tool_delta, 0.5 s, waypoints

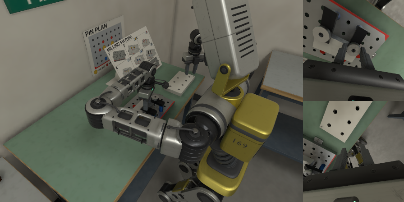R 238 582 889, 0 100 0, 96 0 28, 36. L -7 630 658, 0 100 0, -30 0 -95, 35. Base. Camera 740, 2 67 74, 100 -2 0

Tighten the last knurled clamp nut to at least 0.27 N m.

R500500500 L500500500500500636490 B500500500
